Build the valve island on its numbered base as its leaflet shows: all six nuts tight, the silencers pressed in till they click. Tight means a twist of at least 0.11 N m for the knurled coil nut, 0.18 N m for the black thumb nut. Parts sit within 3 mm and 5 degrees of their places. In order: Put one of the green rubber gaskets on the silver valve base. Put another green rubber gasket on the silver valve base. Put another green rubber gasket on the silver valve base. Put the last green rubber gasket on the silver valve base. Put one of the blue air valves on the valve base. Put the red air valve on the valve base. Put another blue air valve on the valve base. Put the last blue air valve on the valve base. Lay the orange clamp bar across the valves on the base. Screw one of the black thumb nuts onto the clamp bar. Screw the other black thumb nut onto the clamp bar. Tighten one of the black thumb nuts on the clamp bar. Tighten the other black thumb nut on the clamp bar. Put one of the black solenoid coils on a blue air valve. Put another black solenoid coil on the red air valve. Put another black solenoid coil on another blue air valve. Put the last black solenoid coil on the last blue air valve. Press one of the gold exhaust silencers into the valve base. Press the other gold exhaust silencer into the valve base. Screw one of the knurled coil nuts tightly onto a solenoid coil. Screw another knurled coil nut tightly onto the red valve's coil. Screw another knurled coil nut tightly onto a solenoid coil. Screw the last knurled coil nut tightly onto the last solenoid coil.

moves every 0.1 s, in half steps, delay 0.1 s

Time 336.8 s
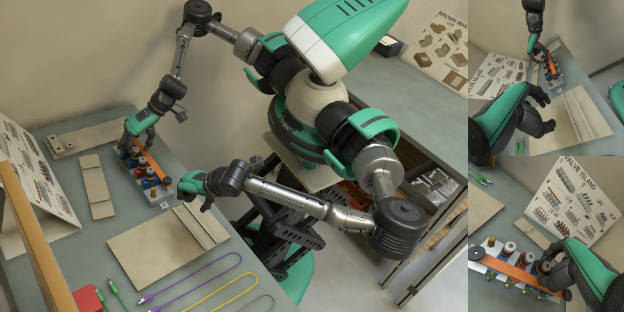C543 R461712477500600501415501448029t515526624i524572626m506569626r490540566l478539559e495646572 L509696414499600501573501431034t515477624i523429625m506429625r490460566l479461560e603640366

R466502519
R483500481
R503500452e476484455
R527500443e476482452
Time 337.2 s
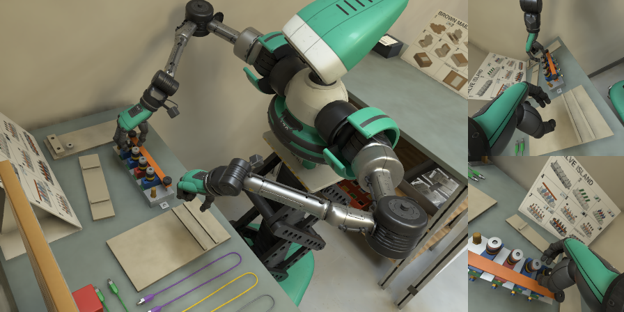C543 R458712474501600501415501448027t515525624i523567625m506568625r490540566l478539559e493646569 L509696415499600501573501431034t515477624i523429625m506429625r490460566l479461560e603640366

R542498457
R536498489
R517500525
R492500551
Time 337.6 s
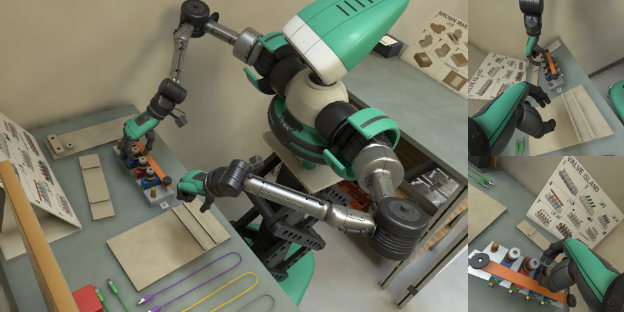C543 R464712470500600501415501448027t515526624i523567625m507569626r490540566l478539559e492645567 L509696414499600501573501431034t515477624i523429625m506429625r490460566l479461560e603640366

R474500555
R468502536
R471502513500496500500
R492500485500468500500
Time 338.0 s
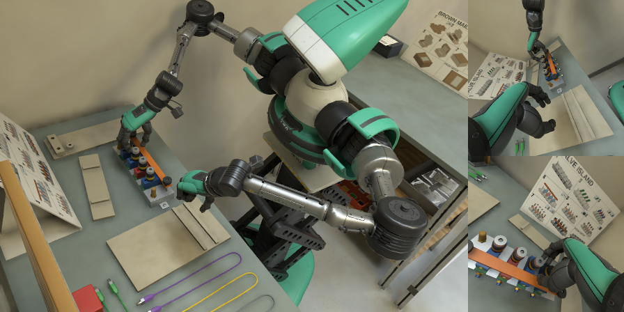C543 R459712477500600501415501447027t515526624i523568625m506568625r490540566l478539559e495647573 L509696415499600501573501431034t515477624i523429625m506429625r490460566l479461560e603640366

R512498471501444501500e499492499
R514498477501456501500
hold
R501498499
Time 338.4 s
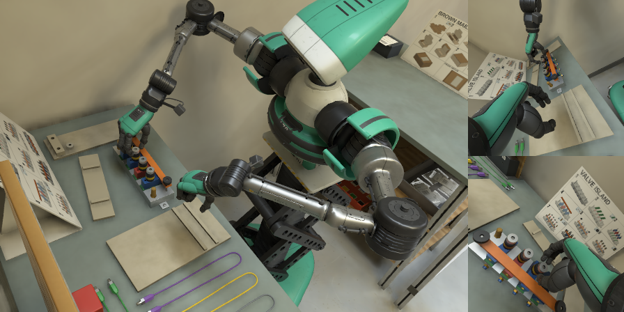C543 R461712473500600502432501426027t515526624i523567625m506568625r490540566l478539559e495646572 L509696414499600501573501431034t515477624i523429625m506429625r490460566l479461560e603640366

hold
hold
R500500500500498500500
hold
hold
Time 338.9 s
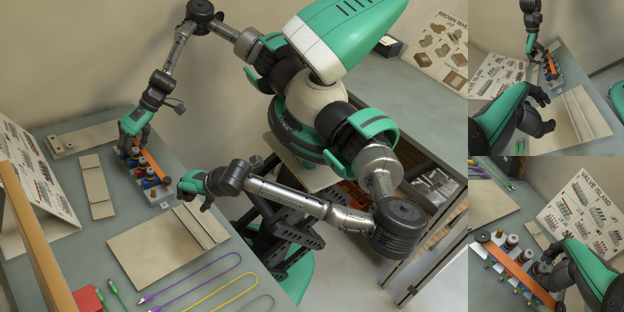C543 R461712473500600501433501426027t515526624i523567625m506568625r490540566l478539559e495646572 L509696414499600501573501431034t515477624i523429625m506429625r490460566l479461560e603640366

R503500500499506499500t500503500i500498500m500497500
R503500500499512499500t500505500i500493500m500495500
R503500500499518499500i500496500m500495500
R501500499499526499500t500505500i500496500m500495500
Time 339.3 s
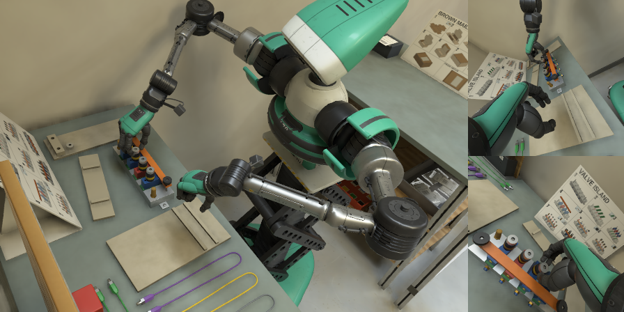C543 R461712473501600500426501433019t515530625i524563625m506564626r490540566l478539559e495646572 L509696414499600501573501431034t515477624i523429625m506429625r490460566l479461560e603640366

R501500499500544497500t500501500i500499500m500499500
R501500499501560499500t501511496i499494498m500494497r500500499l501500499
R501500499500572500500t503522491i498489496m499489494r500500497l501500497
R501500499500576500500t504529488i498485495m499485493e475486442
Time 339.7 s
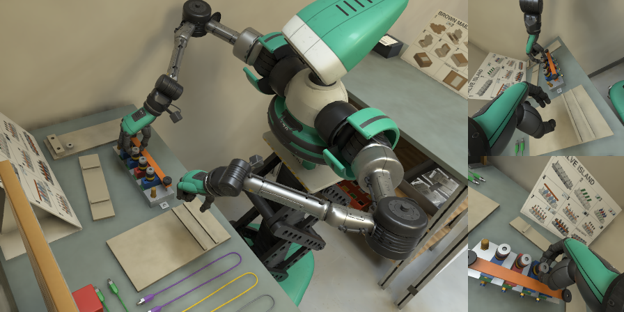C543 R461713473502600500407502463015t515532624i523562625m506563625r490540565l479539558e492645566 L509696414499600501573501431034t515477624i523429625m506429625r490460566l479461560e603640366

R501498499500578500500i498486495r500500497
R499498499500578500500r500500497l500500498
R499498499500580500500l500500498e479494422
R501498499500580500500r500500497l501501498
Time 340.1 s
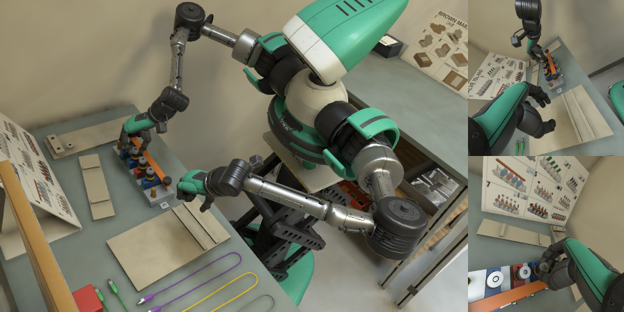C543 R461713473501600499402501517014t514533624i524561625m506562625r490540561l479540555e487643552 L509696414499600501573501431034t515477624i523429625m506429625r490460566l479461560e603640366

R501498499501576499500r500500497l501501498
R500498500501570499500e491502436
R500498500501554499500t507527489m499485493r500501498l500500498
R503498500500536500500
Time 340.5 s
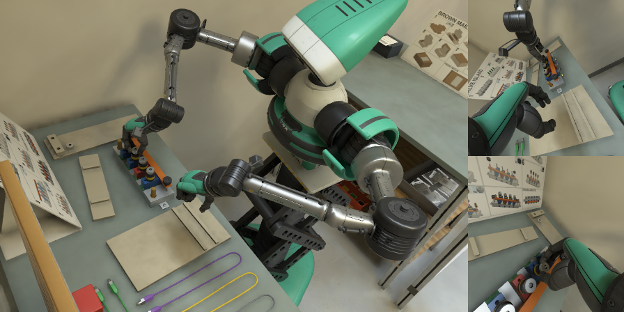C543 R461713472501600499422501563013t512533623i524560625m506563625r491540558l479540553e484643540 L509696414499600501573501431034t515477624i523429625m506429625r490460566l479461560e603640366

R503498500500518500500
Rt509527488r499501499l500501499
hold
hold
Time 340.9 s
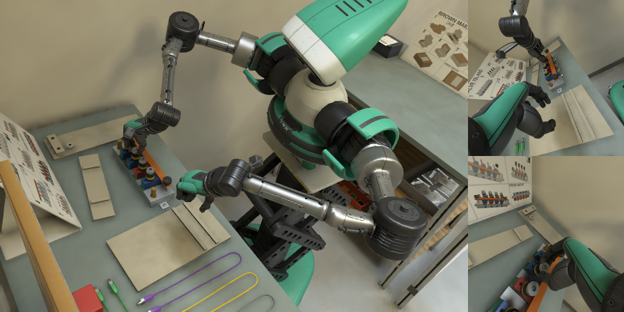C543 R461713472500600499426501567013t512533623i524560625m506563625r490541557l479541552e484644538 L509696414499600501573501431034t515477624i523429625m506429625r490460566l479461560e603640366

Rt505514496i499493498m500492497
R501496501t500499500i500499500m500499500r501500500l500499500
Rt500499500i500501500m500501500
Rt500499500i499502500m500501500
Rt500499500i499502500m500502500
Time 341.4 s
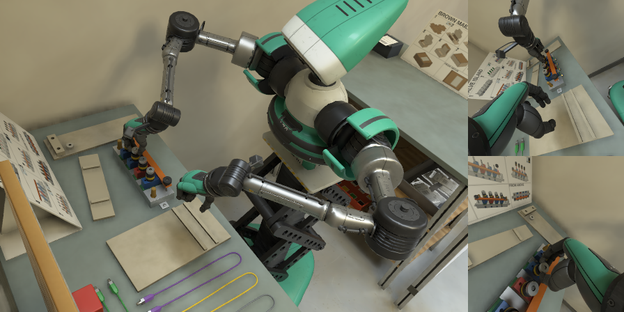C543 R461712473501600499426501567018t511531624i524562625m506565626r491542557l478540551e484644539 L509696414499600501573501431034t515477624i523429625m506429625r490460566l479461560e603640366

R501498501500496500500t500498500i500502500m500502500
R501500501500474500500t502495500i500504499m500504499r499499504l501499502
R501500501500446500500i500505500m500502500l501499505
R501500501500420500500t503497501m500501500e511490566
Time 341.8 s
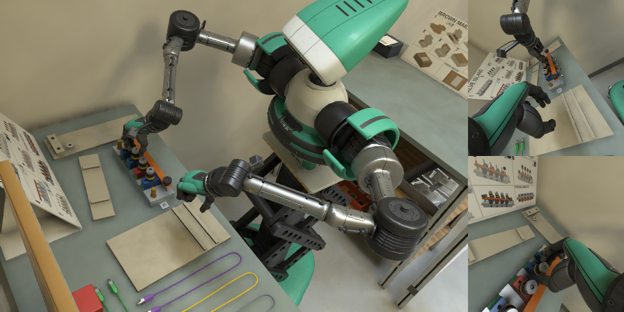C543 R461712473501600500415501552025t513527624i524567625m506568625r490541560l479539554e485644543 L509696414499600501573501431034t515477624i523429625m506429625r490460566l479461560e603640366

R500498503500406500500i500501501r500500502
R500498503500400500500r500500502l500500502
R500500503501398501500r500500502e527508594
R501500501500396503500r500500502l500500502
